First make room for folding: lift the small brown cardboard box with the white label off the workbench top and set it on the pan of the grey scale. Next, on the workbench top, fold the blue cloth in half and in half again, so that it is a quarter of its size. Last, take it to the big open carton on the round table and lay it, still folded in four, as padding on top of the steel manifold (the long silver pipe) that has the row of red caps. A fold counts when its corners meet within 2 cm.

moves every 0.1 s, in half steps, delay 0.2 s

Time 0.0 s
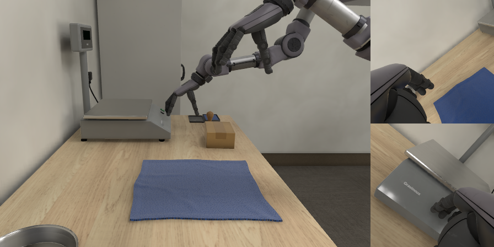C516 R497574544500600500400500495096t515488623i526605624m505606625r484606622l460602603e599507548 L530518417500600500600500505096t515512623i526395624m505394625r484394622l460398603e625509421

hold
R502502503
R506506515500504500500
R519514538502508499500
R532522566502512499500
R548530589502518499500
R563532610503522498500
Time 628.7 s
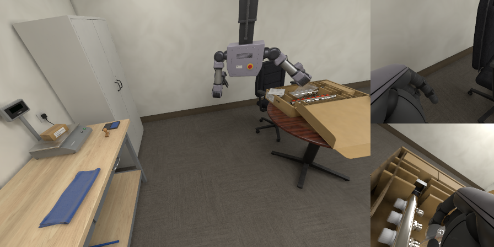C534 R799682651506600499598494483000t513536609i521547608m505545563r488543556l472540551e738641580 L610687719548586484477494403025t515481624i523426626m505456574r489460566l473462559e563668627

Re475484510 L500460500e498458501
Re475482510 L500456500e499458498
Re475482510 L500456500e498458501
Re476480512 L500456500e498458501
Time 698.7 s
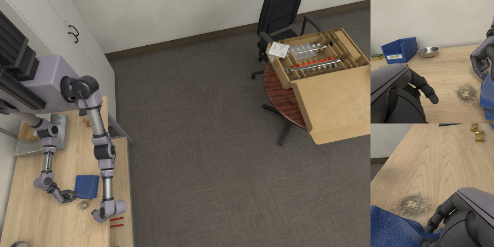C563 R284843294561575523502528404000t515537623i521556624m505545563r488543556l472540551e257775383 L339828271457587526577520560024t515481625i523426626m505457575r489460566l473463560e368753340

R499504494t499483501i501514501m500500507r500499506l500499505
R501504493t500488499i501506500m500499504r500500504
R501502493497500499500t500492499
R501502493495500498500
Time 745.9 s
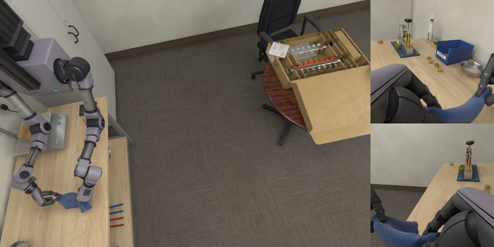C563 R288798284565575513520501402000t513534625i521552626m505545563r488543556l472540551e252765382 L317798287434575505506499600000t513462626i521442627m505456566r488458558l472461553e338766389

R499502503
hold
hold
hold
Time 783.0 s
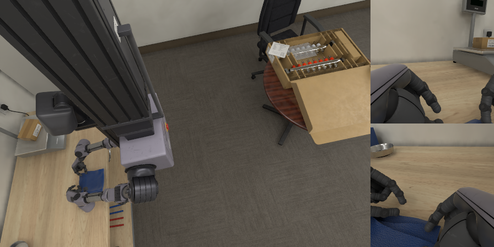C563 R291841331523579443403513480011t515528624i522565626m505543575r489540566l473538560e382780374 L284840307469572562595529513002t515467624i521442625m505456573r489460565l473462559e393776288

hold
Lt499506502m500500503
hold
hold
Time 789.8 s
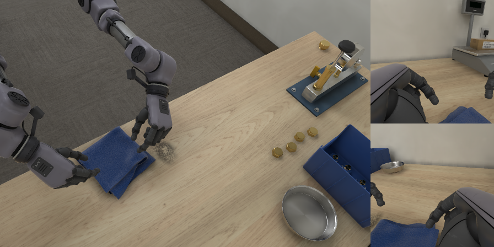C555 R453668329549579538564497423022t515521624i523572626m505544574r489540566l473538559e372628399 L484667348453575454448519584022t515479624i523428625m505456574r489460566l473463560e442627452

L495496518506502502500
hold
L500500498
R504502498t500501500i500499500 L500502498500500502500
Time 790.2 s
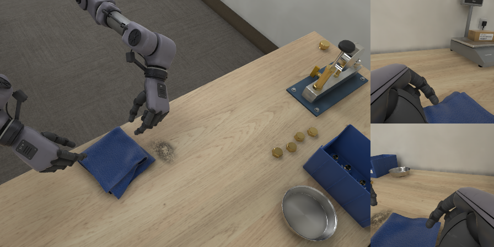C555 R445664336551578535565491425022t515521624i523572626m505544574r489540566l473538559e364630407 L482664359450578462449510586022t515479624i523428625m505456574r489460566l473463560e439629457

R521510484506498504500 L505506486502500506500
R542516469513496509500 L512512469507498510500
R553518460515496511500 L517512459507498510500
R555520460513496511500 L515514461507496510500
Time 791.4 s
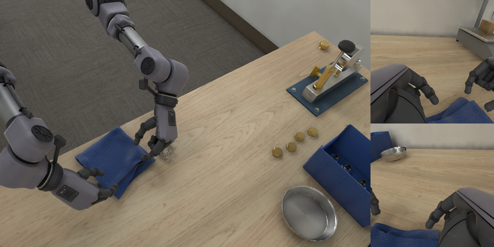C555 R466677320538576554569516429021t515522624i523571626m505544574r489540566l473538559e388614376 L487672343440573468446492584022t515479624i523428625m505456574r489460566l473463560e453622441

hold
hold
hold
hold
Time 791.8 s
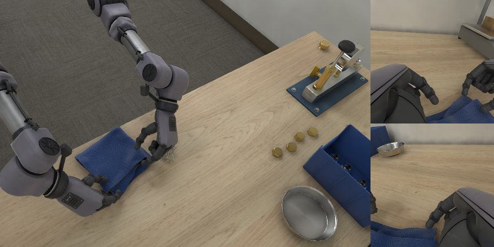C555 R467682319537576553569516429021t515522624i523571626m505544574r489540566l473538559e391610372 L488675342439573468446491583022t515479624i523428625m505456574r489460566l473463560e454621439

B503497503
B511488511
B522476522
B529468530
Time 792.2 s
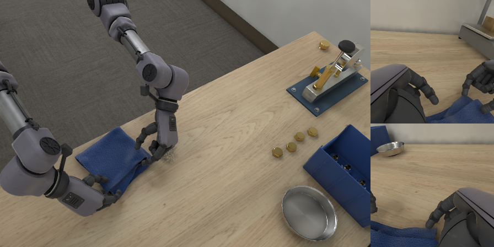C555 R468682319537576554569516429021t515522624i523571626m505544574r489540566l473538559e391610372 L488675342439573468445491583022t515479624i523428625m505456574r489460566l473463560e454621439

R499496492 B530468530
B522476522
B511488511
hold
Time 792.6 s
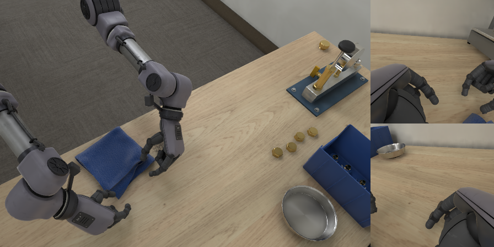C555 R475682308532576556574516435021t515522624i523571626m505544574r489540566l473538559e394610357 L494675333442573463439491579022t515479624i523428625m505456574r489460566l473463560e452621429

hold
hold
hold
hold
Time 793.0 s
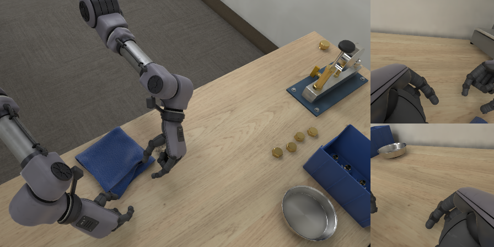C555 R476682308532576557575516436021t515522624i523571626m505544574r489540566l473538559e395610353 L494675332443573463438491578022t515479624i523428625m505456574r489460566l473463560e452621426

hold
R489496511502502498500t500503500i500496500 L485498491490506495500t500499500i500502500
R480492522502504498500t500501500i500497499 L473496482479512488500t500495500i500506500
R470494532504506498500t500505499i499493498m500500499r500500499l500500499 L462498479473516486500t500492500i499509500
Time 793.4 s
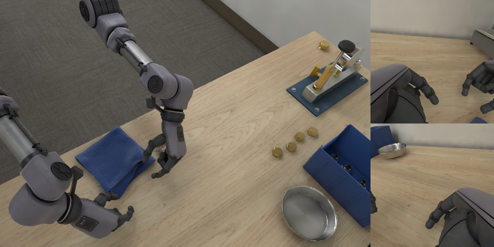C555 R476682308532576556575516436021t515522624i523571626m505544574r489540566l473538559e395610353 L494675332443573462438492578022t515479624i523428625m505456574r489460566l473463560e452621426

R472492532504506496500t500501500i500499500m500500501r500500501l500499500 L462500477471516486500t500490500i499510500
R472494530504506496500m500500501l500499500 L464504475471516486500t500491500i500504500
R472498530t500504500i500497500m500500499r500500499l500500499 L462512475473514486500t500498500i500504500
R476510530502502498500t500501500i500501500m500500499r500499500l500501500 L466528477481510491500t500498500
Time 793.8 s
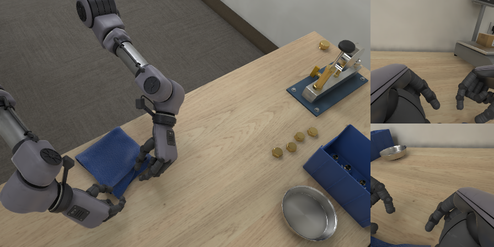C555 R471680313536574556573515433015t515525624i522566625m505544574r489540566l473537559e388619362 L487674327445570455447513584008t515471624i522438625m505456574r489460566l473463560e450622427

R482514525502502498500t500503500i500497500 L470540478490504495500t500501500
R489512515t499499500i500502500m500500501r500500501l500500501 L483530487t500495499i499505498m500500498r500500499l500499498
R494504506i500501500 Lt500499500i500501500m500501500r500500501l500499500
Rt500499500 Li500501500m500500501r500500501
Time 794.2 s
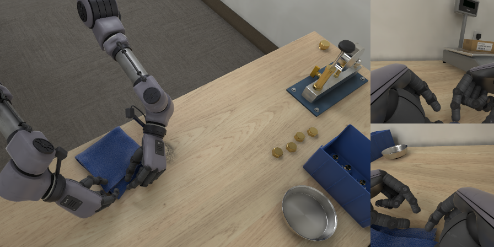C555 R466682319538573556571516432012t515527624i522565625m505544574r489540566l473538559e382624370 L480680322446568450453525585005t515468624i522440625m505456574r489460566l473463560e451620425

Lt501497499i500504499m500500499r500500499l500500499
R500502500 L500502502t500500501i500499501m500499500r500500499l500501500
R500508500 L500508500500502500500t500498500i500502500
R500514500 L500514500t499502501i500496501m500500501r500500501l500500501
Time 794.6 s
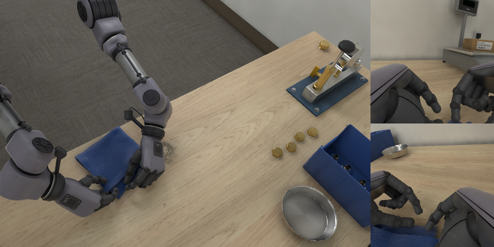C555 R466682319538573557571516432014t515526624i522567625m505544574r489540566l473538560e382624371 L480681322447568450453526585000t516465623i521444624m505456573r489460566l473462559e451620424

R500514498 L500516500
R500512500 L500514502
R500508500 L500510500
R500506500 L500508500
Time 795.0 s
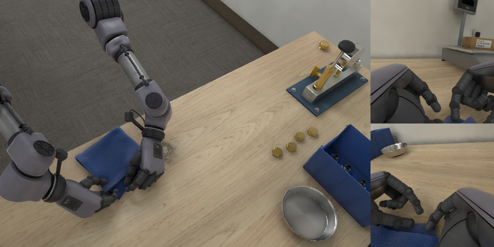C555 R466684319538573557571516432014t515526624i522567625m505544574r489540566l473538560e382624370 L480683322446568450454526585003t515466624i522441625m505456574r489460566l473462560e453619423

hold
hold
Rt499500501
Rt498500501
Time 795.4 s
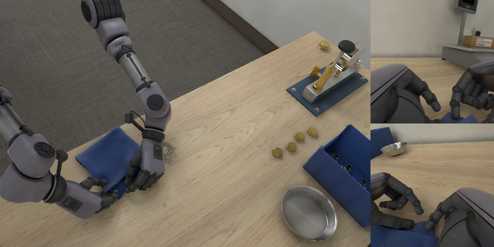C555 R466685319538573557571516432014t516526625i522567625m505544574r489540566l473538560e382623369 L480685322446568450454526585003t515467624i522440626m505456574r489460566l473462560e454618423

Ri500501501
hold
Rt499504499i500499500 L500502500
R498502502t499507500i499495500
R498502504i499493500 L500504500
R496500504t499506500
R494500506t499508499i499493499
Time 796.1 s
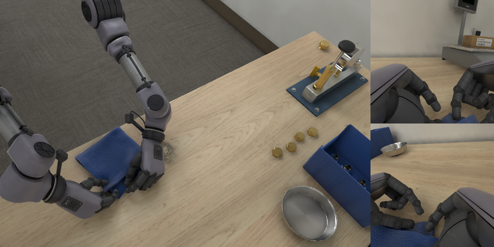C555 R466685319538573557571516432011t516528625i522565626m505544574r489540566l473538560e382624370 L480685322446568450454526585003t515467624i522440626m505456574r489460566l473462560e455618422

R494502506t499508499i499492499
R494502506t499508499
R494500506t500507499i500494500 Lt499501501
R494500506t500507499i500494499
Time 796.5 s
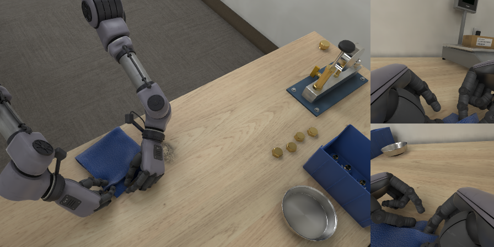C555 R465685320538573557571516432001t515534625i521557626m505544574r489540566l473538560e381624371 L480685322446568450454526585003t516466624i522440626m505456574r489460566l473462560e455618422

R494502506t499507499i499493499
R496502504i499492498
R496502504t500508499i500497499 Lt498501500
Rt500506498i499492497
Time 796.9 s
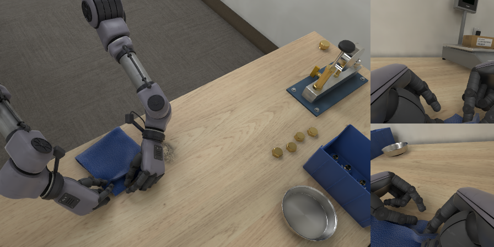C555 R464685321538573556571515432000t515538625i521555627m505544574r489540566l473538560e380625372 L480685322446568450454526585003t516466625i522440626m505456574r489460566l473462560e455618422

Rt501511497i499488496m500500498r500500498l500500498
Rt501514495i499482494m500500497r500500497
Rm500500497l500500497
Rm500500497r500500497
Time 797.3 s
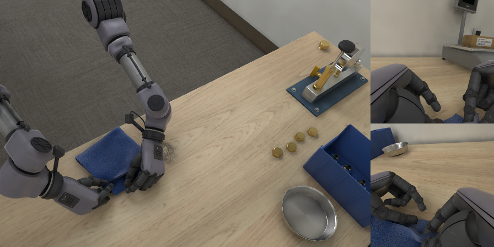C555 R464684321538573556571515432000t515539625i521555627m505544573r489540565l473538559e380625372 L480685322446568451454525585003t516466625i522440626m505456574r489460566l473462560e455618422

Ri499484494m500500497r500500497l500500498 Lt498501499
Rt501516495m500500497l500500498
R498502502m500500497r500500497l500500498
R498496502m500500497l500500498
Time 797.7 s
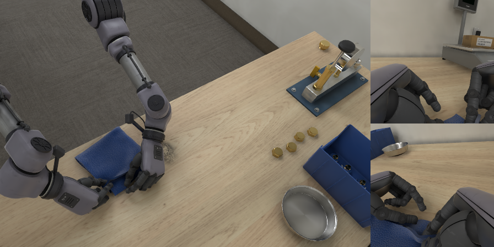C555 R464684321538573557571515432000t515539625i521554627m505544569r489540561l473538556e380625372 L480685322446568451454525585003t516466624i522440626m505456574r489460566l473462560e455618422

R498490502m500500497r500501497l500501498 Lt497501500
R502484502m500500497r500501497l500501498
R508484499m500500497l500501498 Lt497502501
R514486497m500501498r500501498
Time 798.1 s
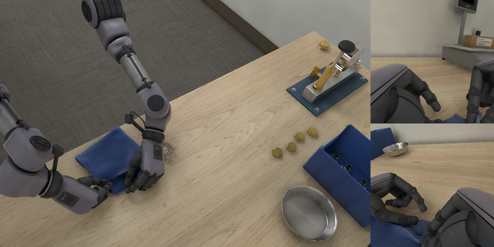C555 R464683321538573557571516432000t515539626i521554627m505544566r488541558l473538553e380625373 L480685322446568450454525585003t515466624i522440626m505456574r489460566l473462560e455618422

R518492495m500501498l500501499 Lt498502501
R520498494r500502499
R518502495l500501499
R512502495l500501499
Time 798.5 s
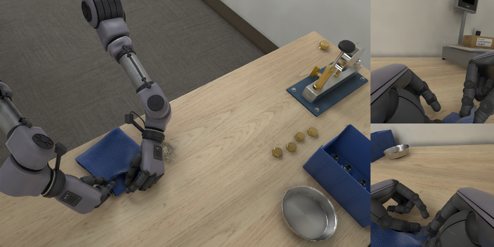C555 R467681321538573557571516432000t514539625i521553627m505545563r488542556l472539552e381624373 L480685322446568450454526585003t515467624i522440626m505456574r489460566l473462560e455618422

hold
hold
hold
R500504500493500490500
R500506500484502479500
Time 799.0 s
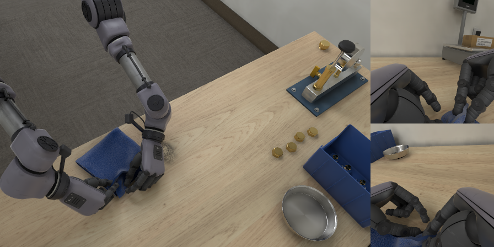C555 R469681320538573557571516432000t514539625i521553626m505545562r488543555l472540551e384623371 L480685322446568450454526585003t515467624i522440626m505456574r489460566l473462560e455618422

R498510500480502473500 Lt499502500
R498512502480500473500
R498510500487500483500
R498508500
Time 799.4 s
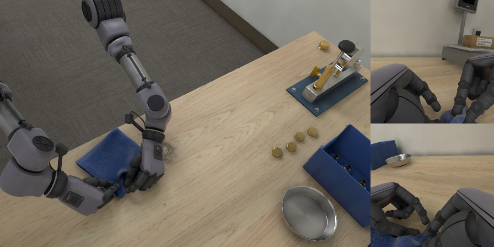C555 R469682320547573550572502431000t514539625i521553626m505545562r488543555l472540551e380625373 L480685322446568450454525585003t515466624i522440626m505456574r489460566l473462560e455618422

R500506500500500498500
hold
hold
hold
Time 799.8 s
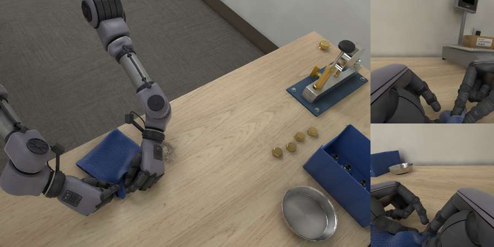C555 R469684320552572546572492431000t514539625i521553626m505545562r488543555l472540551e378626374 L480685322446568450454526585003t515466624i522440626m505456574r489460566l473462560e455618422

Rt502514495i499486494m500500501r500499501l500500501 L500496500
R502502500t501504498i500496498m500499504r500498504l500499503 L502492500t499502501
R504502498t501490499i501510499m500498508r500497507l500499504 L506486498t499502501
R506500496t501483499i502516499m500500507r500499505l501497506 L512482495
R506500496t500482499i502517499m500500506r500499506l501498506 L516476499t500499500
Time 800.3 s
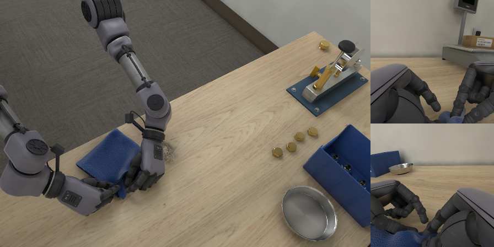C555 R469684320552572546572492431000t514540625i521555627m505545564r488542557l472540552e378626373 L480684322446568451454525585004t514467624i522440626m505456574r489460566l473462560e454618422

R506502498t499484500i501510500m500500505r500499505 L519474507t501499500
R506502498t499488500 L517476517t501498499
R504502496 L514476521
R504502496i500499500 L510478521
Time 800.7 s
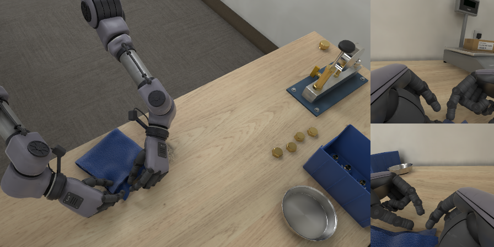C555 R470684318552572546572492431019t516524624i523571625m505543572r489540565l473537559e379625372 L483680322446568450454526585004t514468625i522440626m505456574r489460566l473462560e454619423

R504502496t498496500 L508486523
R506500496t498498500 L505490518
R506500496t497500500 L505494512
Rt497502501
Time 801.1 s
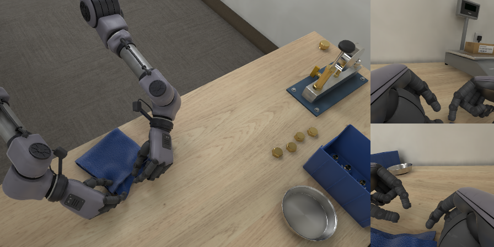C555 R471684318552572546572492431025t516517624i523571626m505543574r489540566l473537559e380625371 L486676326446568450454526585003t515466624i522440626m505456574r489460566l473462560e452622428

R504502498t497504501
Rt498505501
Rt498506500
hold
